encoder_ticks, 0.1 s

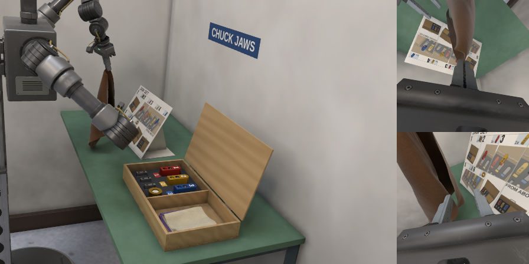R joints 50 35 -99 113 10 -11 -131, 434 34 197, 32 92 -24, 94 -33 0, 45. L joints 139 8 -113 135 -66 17 -130, 405 141 427, 28 20 -94, -36 93 9, 2. Torso joints 922. Base. Camera -55 -1774 880, 43 83 -35, 90 -42 12
2617,2444,921,3333,2162,1918,557,45,3625,2144,766,3588,1301,2238,569,2,922,0,0,2048

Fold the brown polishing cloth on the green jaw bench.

2607,2424,924,3333,2180,1882,549,45,3624,2143,765,3588,1301,2237,569,0,923,0,0,2048
